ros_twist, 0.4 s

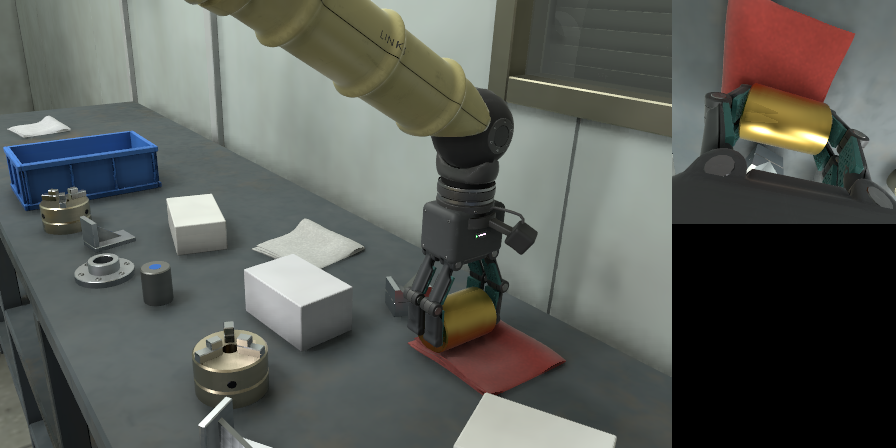R 851 -558 835, 0 -1 -100, -100 2 0, 80. Camera 361 -1016 1219, 53 76 -37, 83 -56 1

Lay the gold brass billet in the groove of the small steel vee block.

twist: {linear: {x: -0.002, y: 0.003, z: 0.049}, angular: {x: 0.01, y: -0.01, z: 0.07}}
gripper: {position: 0.070}
